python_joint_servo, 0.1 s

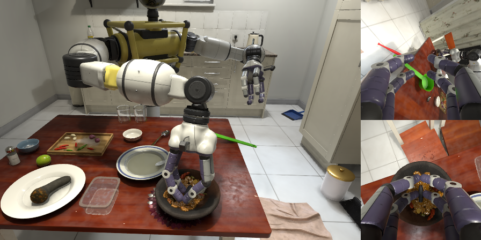R joints 91 32 -93 64 -109 89 2, 949 -474 76, 17 -29 -94, -86 -51 0, 0, tips 30 -12 233, 29 10 233, -29 17 234, -29 -19 234. L joints 67 55 -63 118 -108 44 -13, 770 150 218, 54 -67 -51, -2 -62 79, 40, tips 29 32 234, 29 -33 235, -29 -33 234, -29 33 234. Torso joints 538. Camera 1334 -826 604, -68 58 -45, 64 77 1
right.servo_j([1.581, 0.556, -1.616, 1.116, -1.895, 1.549, 0.034])
right.gripper.move(0.000)
right.move_thumb(0.030, -0.012, 0.233)
right.move_index(0.029, 0.010, 0.233)
right.move_middle(-0.029, 0.017, 0.234)
right.move_ring(-0.029, -0.019, 0.234)
left.servo_j([1.161, 0.956, -1.099, 2.059, -1.885, 0.767, -0.228])
left.gripper.move(0.040)
left.move_thumb(0.029, 0.032, 0.234)
left.move_index(0.029, -0.033, 0.235)
left.move_middle(-0.029, -0.033, 0.234)
left.move_ring(-0.029, 0.033, 0.234)
torso.move(0.538)

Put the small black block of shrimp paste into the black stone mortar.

right.gripper.move(0.029)
right.move_thumb(0.030, -0.029, 0.235)
right.move_index(0.029, 0.029, 0.235)
right.move_middle(-0.029, 0.028, 0.235)
right.move_ring(-0.029, -0.029, 0.235)
left.move_thumb(0.029, 0.033, 0.234)
